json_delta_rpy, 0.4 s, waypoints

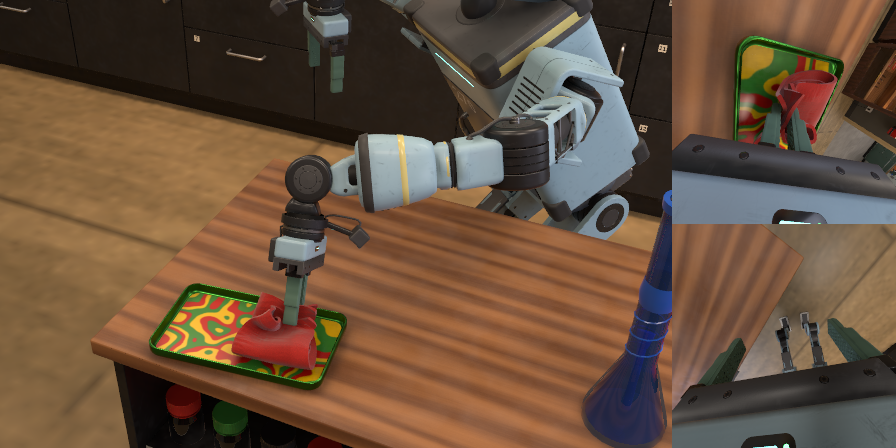R 459 20 205, 0 0 -100, 0 -100 0, 110. L 674 470 39, 28 40 -87, 54 69 48, 10. Camera 965 1403 891, -29 -76 -57, -94 35 1

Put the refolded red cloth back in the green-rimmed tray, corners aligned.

{"right": {"position": {"x": 0.1, "y": 0.0, "z": -0.1}}, "left": {"position": {"x": -1.7, "y": -2.0, "z": -0.8}, "rotation": {"roll": -0.2, "pitch": 0.8, "yaw": -0.5}, "grip": 0.18}}
